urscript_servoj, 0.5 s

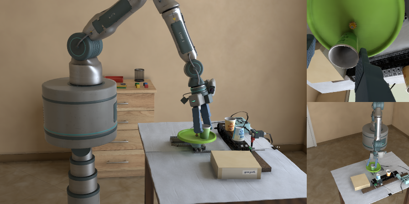R joints 30 46 109 -26 8 37, 537 -306 102, 24 -20 -95, 66 75 0, 70. Torso joints 230. Camera 123 -1725 592, 13 96 -25, 99 -13 1
servoj([0.5174, 0.7941, 1.9076, -0.4545, 0.1390, 0.6496])
rq_move(58)
set_torso([0.230])

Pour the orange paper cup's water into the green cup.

servoj([0.4752, 0.6946, 1.9296, -0.3065, 0.2110, 0.5067])
